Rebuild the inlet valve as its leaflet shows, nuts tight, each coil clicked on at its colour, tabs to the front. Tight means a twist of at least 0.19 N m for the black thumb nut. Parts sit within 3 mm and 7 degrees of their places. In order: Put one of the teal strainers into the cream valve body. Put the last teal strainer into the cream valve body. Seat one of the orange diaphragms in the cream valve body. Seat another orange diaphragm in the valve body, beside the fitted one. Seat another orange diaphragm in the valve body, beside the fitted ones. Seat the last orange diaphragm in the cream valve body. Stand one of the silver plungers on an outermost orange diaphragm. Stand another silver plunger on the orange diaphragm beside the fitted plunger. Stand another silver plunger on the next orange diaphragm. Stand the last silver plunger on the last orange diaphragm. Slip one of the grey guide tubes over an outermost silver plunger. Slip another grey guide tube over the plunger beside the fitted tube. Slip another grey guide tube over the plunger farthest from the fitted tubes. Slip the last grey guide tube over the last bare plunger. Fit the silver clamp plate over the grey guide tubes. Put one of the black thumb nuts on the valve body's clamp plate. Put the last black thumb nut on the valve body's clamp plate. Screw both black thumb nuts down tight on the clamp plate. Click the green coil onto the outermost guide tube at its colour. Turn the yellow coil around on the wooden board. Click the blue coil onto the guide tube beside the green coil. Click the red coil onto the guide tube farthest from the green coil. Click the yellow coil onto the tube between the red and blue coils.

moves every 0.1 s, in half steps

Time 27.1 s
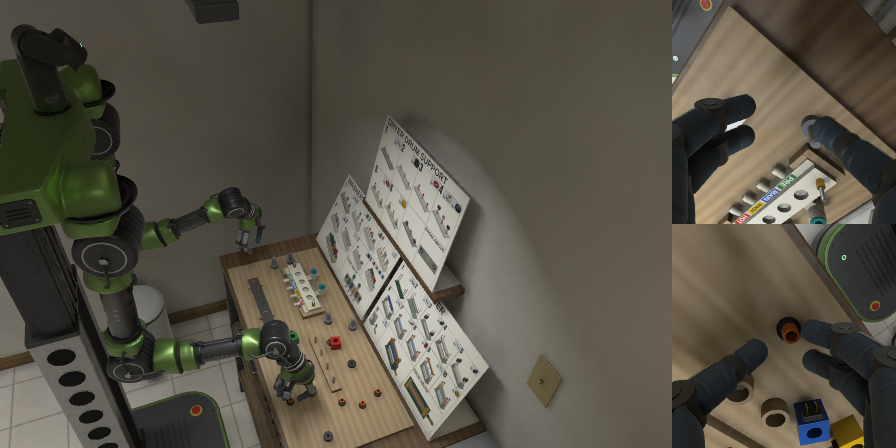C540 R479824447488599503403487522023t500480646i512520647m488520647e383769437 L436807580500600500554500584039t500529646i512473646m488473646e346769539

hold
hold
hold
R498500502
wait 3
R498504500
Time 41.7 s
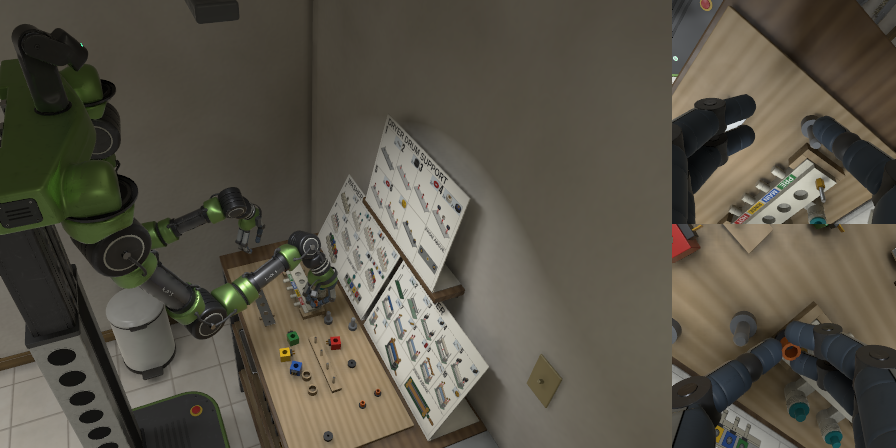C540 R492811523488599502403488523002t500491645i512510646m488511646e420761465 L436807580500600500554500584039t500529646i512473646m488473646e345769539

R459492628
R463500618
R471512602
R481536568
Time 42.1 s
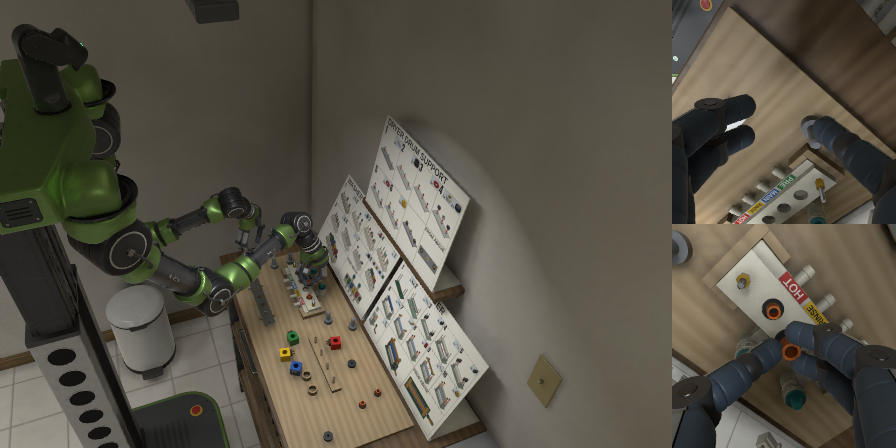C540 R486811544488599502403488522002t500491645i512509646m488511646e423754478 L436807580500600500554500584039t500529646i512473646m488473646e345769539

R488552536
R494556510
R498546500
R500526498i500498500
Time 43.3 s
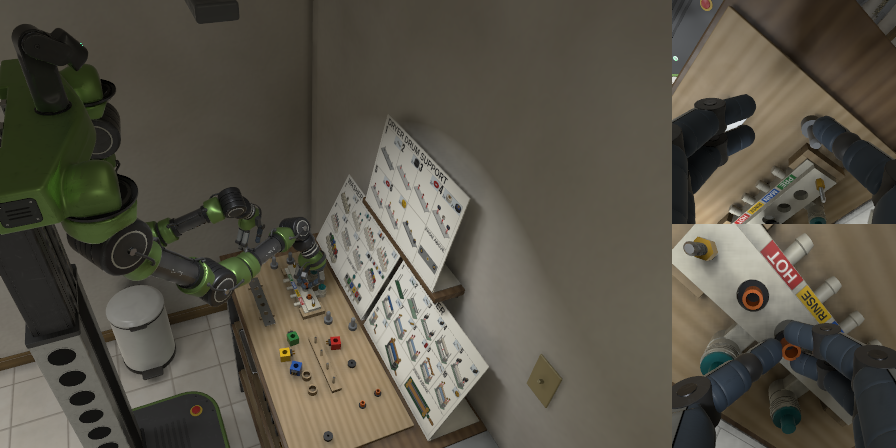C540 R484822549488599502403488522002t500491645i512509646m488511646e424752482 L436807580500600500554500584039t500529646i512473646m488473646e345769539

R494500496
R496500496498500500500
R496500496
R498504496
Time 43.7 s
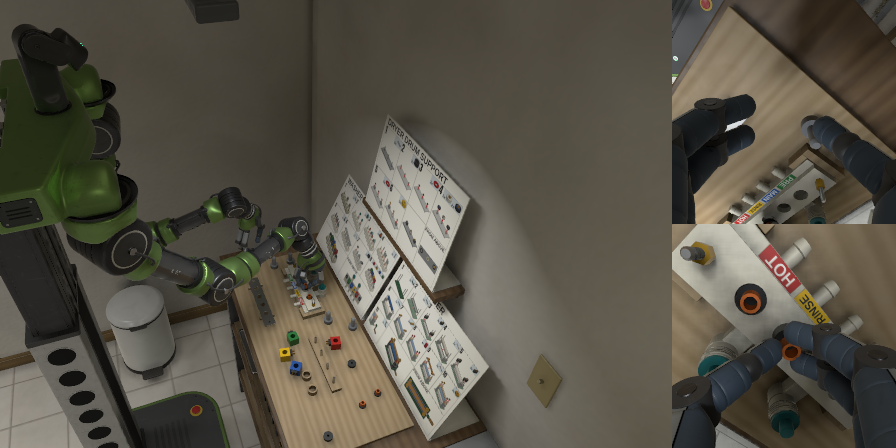C540 R484822549488599500403488522002t500491645i512509646m488511646e424752483 L436807580500600500554500584039t500529646i512473646m488473646e345769539

R500508496
R500510498
R500508498
hold
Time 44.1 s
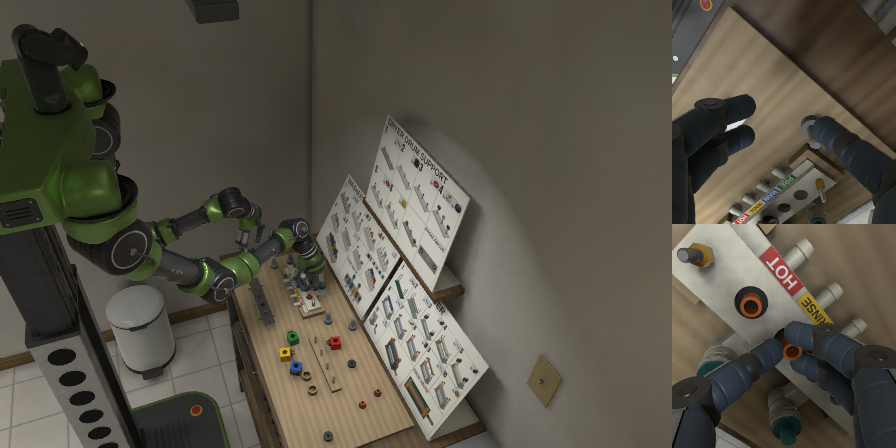C540 R484824548488599500403488522002t500491644i512509646m488511646e424751483 L436807580501600500554500584039t500529646i512473646m488473646e345769539

R498504498
hold
hold
R498498498
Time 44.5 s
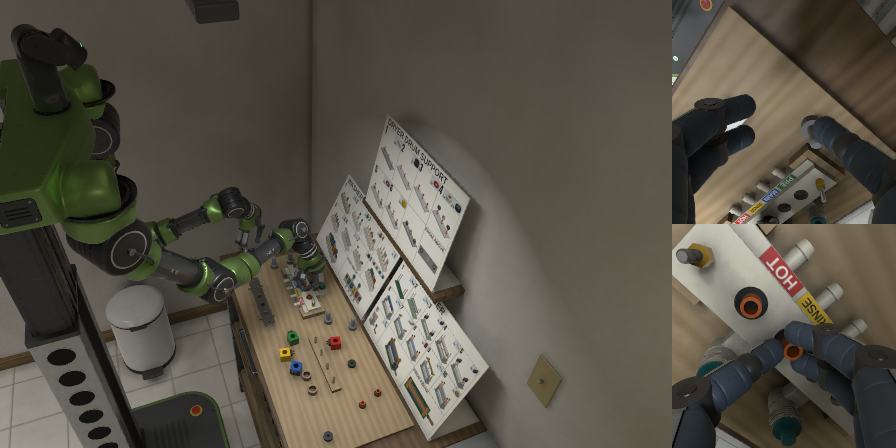C540 R484824548488599500403488522002t500492644i512509646m488511646e424751483 L436807580501600500554500584039t500529646i512473646m488473646e345769539

R500492498i500498499
hold
R500496500
hold
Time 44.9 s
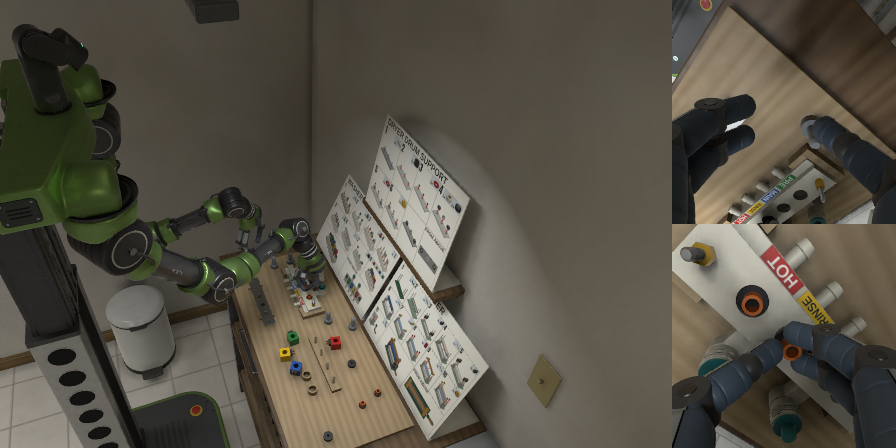C540 R484823549488599500403488522002t500491644i512509646m488511646e424752483 L436807580500600500554500584039t500529646i512473646m488473646e345769539

R498502500
R498504498
R498506498
hold
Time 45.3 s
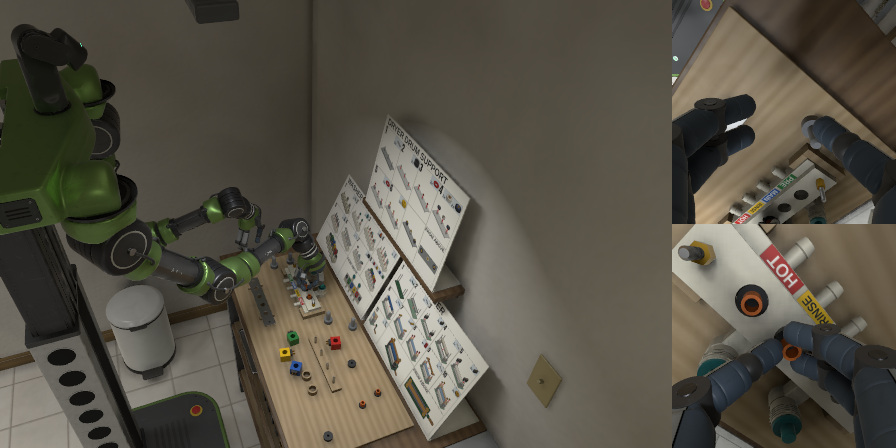C540 R484824549488599500403488522002t500491644i512508646m488511646e424751483 L435807580501600500554500584039t500529646i512473646m488473646e345769539

hold
R498498498
R498492498
hold
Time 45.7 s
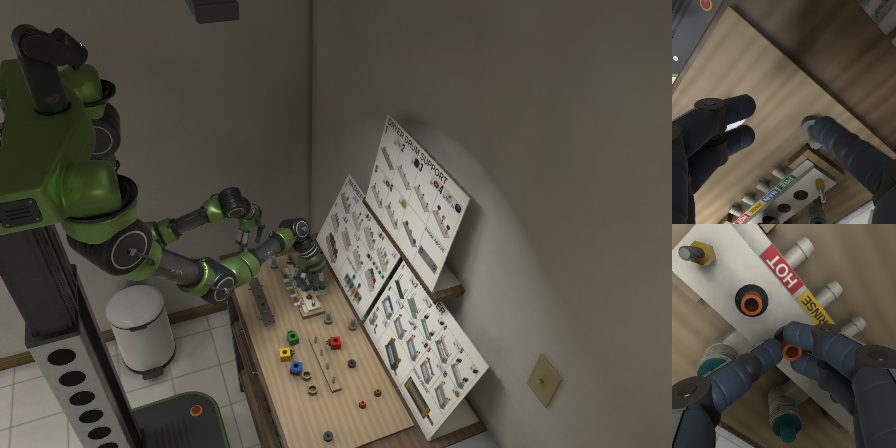C540 R484823549488599500403488522002t500491644i512508646m488511646e424751483 L436807580500600500554500584039t500529646i512473646m488473646e345769539

R496494496
hold
hold
hold
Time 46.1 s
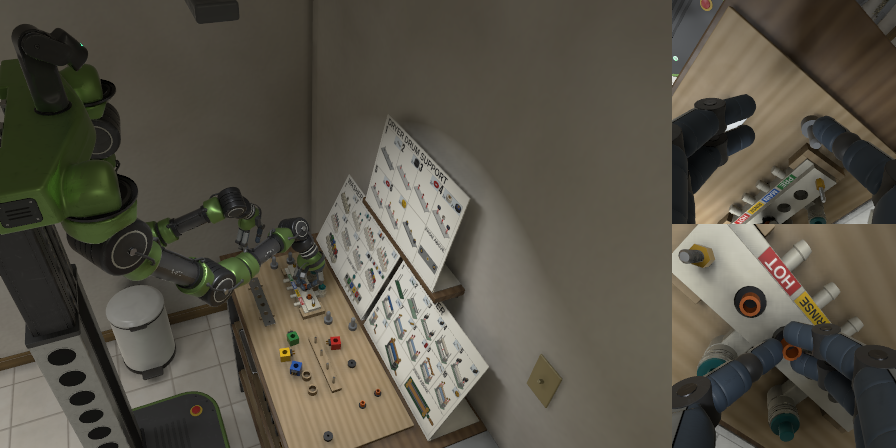C540 R484823548488599500403488522002t500491644i512508646m488511646e424752482 L435807580501600500554500584039t500529646i512473646m488473646e345769539

hold
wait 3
R500498496
hold
hold
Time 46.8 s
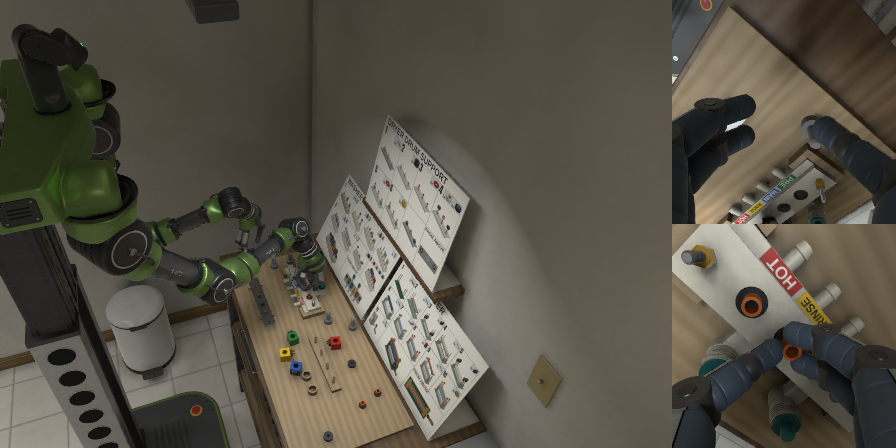C540 R484823548488599500403488522002t500491644i512508646m488511646e424752482 L436807580500600500554500584039t500529646i512473646m488473646e345769539

R498498498
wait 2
R500500498498500502500
R502500498498500504500
R502500498
R500502496
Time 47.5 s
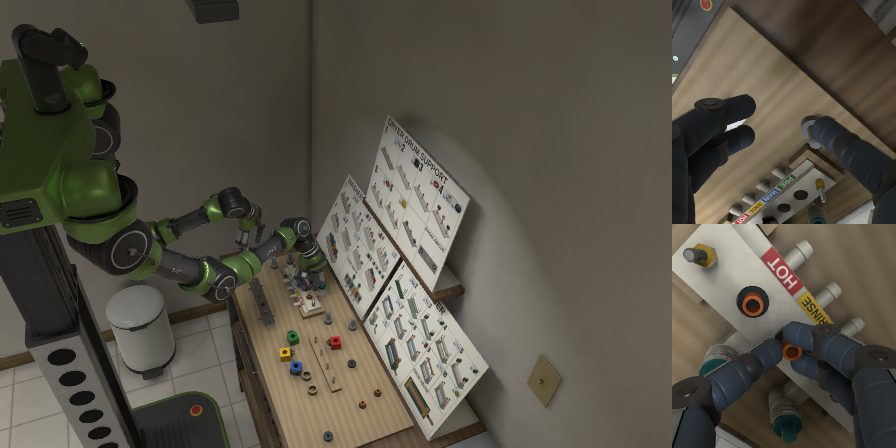C540 R484823548486599499403487522002t500491644i512508646m488511646e425751483 L436807580500600500554500584039t500529646i512473646m488473646e345769539

R498504496
hold
R498504498
hold
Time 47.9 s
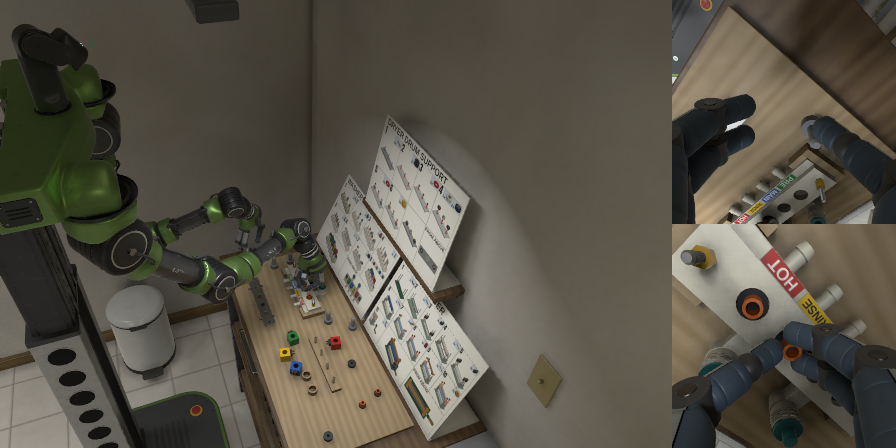C540 R484824548486599499403487522002t500491644i512508646m488511646e425751483 L436807580501600500554500584039t500529646i512473646m488473646e345769539

hold
hold
R500502500
R498504500500500502500
hold
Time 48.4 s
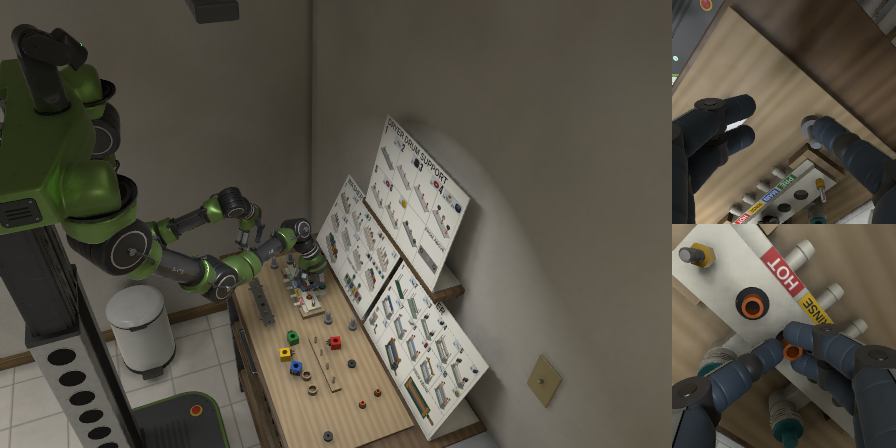C540 R484824548486599499403486522001t500492644i512508646m488511646e425750484 L435807580501600500554500584039t500529646i512473646m488473646e345769539

R498504498t500501500i500499500
Rt500500501i500499500m500499500
Rt500499500i500501500m500501500
Rt500497500i500502500m500502500
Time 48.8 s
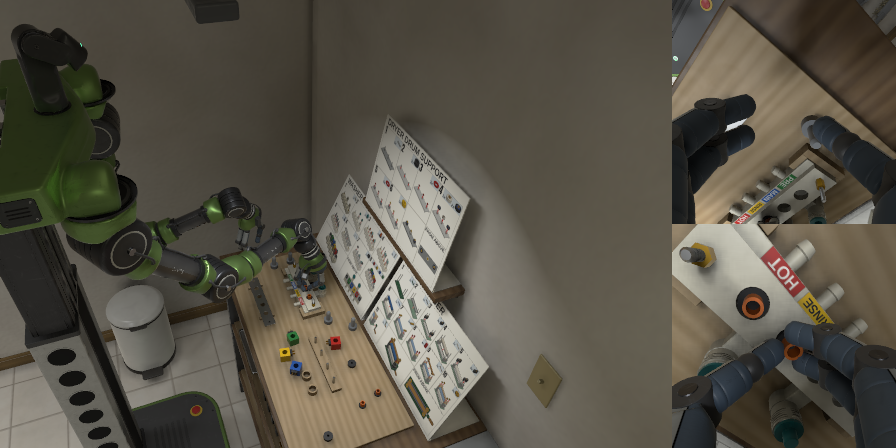C540 R484824548486599499403486522002t500492644i512509646m488513647e425750484 L436807580501600500554500584039t500529646i512473646m488473646e345769539

Rt500495500i500504500m500503500
Rt500494501i500505500m500504500
Rt500488502i500509500m500508500
Rt500485503i500509500
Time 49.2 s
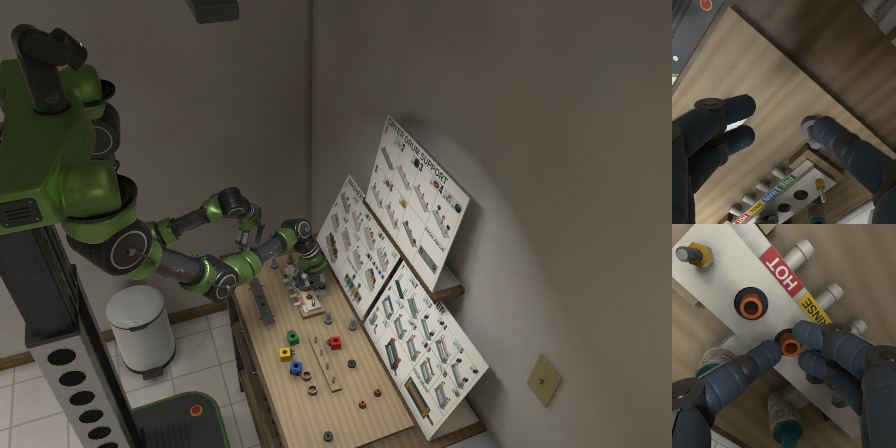C540 R484824548485599499403486522012t500488643i512516646m488518647e425750484 L435807580501600500554500584039t500529646i512473646m488473646e345769539

Rt500484503i500505500m500503500
Rt500485503
R500504496t500487503m500499500
R500494496t500488503m500499500
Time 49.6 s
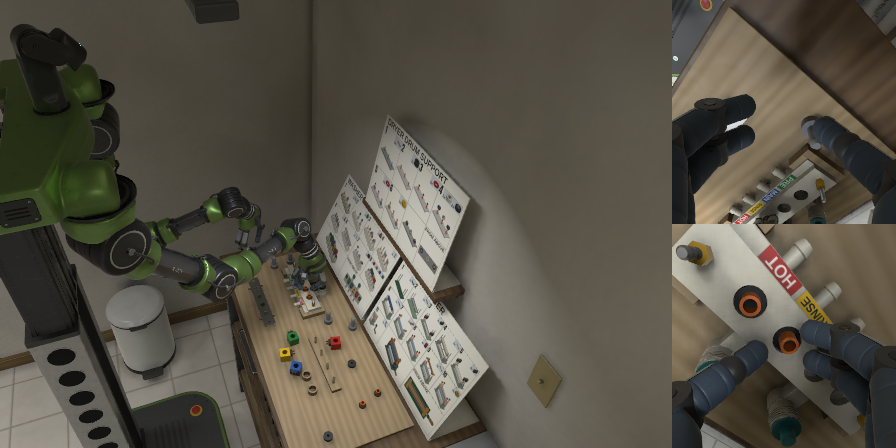C540 R484824549486599499403486522023t500480644i512519646m488520646e425750484 L435807580501600500554500584039t500529646i512473646m488473646e345769539

R500482496t500489503
R500460494t500492503
R502440488t500501501
R516438464t500507499
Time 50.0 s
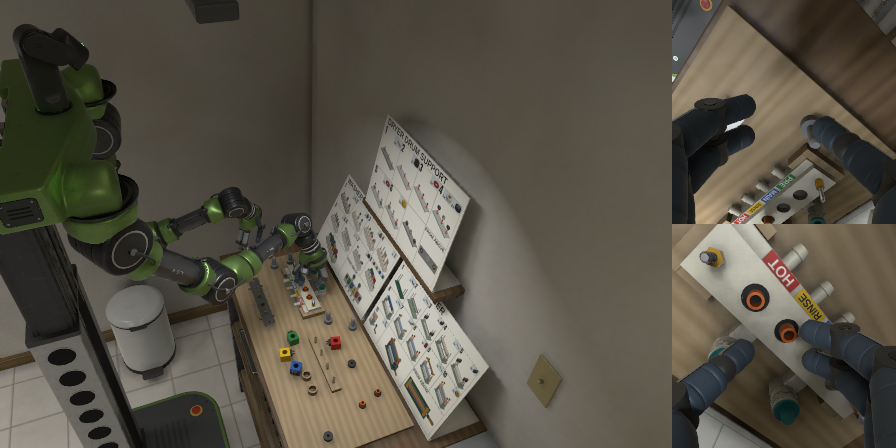C540 R485817548485599499403486522031t500472647i512519646m488520646e425751483 L436807580500600499554500584039t500529646i512473646m488473646e345769539

R533450436t500508498
R549472411502500500500t500506498
R557490397t500503499
R563502391
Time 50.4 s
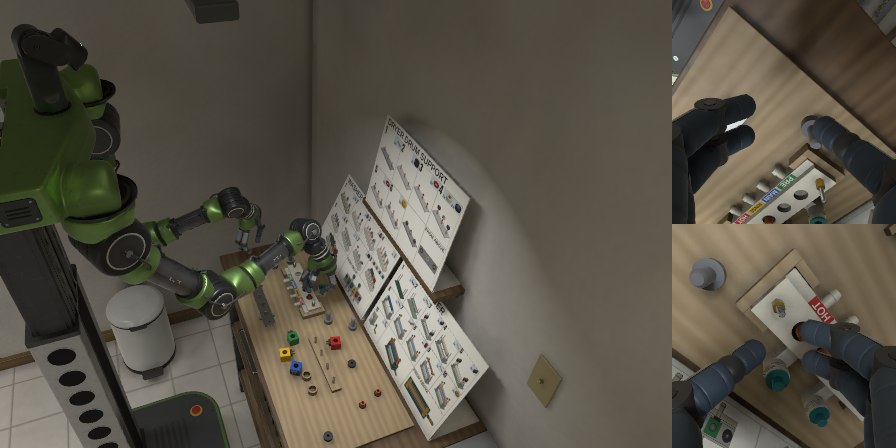C540 R493812533485599500404486522024t500479645i512519646m488520646e425755474 L436807580501600499554500584039t500529646i512473646m488473646e345769539

R565506391500500498500
R565512389
R565512389
R565514387500500498500
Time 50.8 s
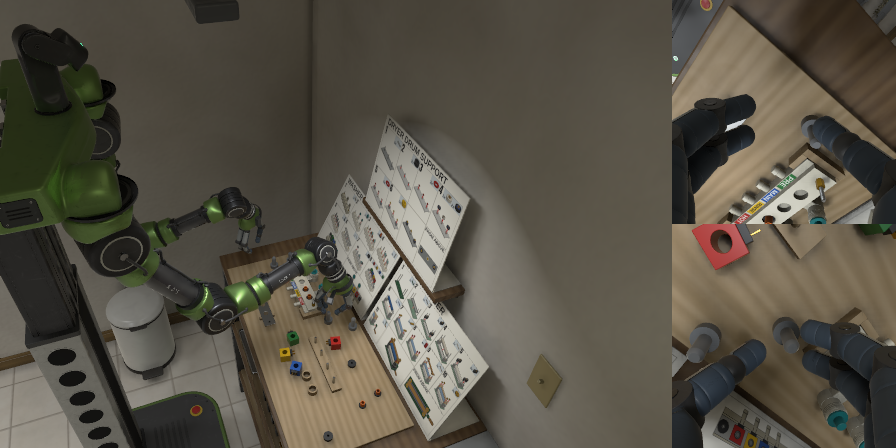C540 R505814513486599500403486522023t500479645i512519646m488520646e427758466 L436807580501600500554500584039t500529646i512473646m488473646e345769539

R565512387502500498500
R565512387
R565510387
R563510387500500498500
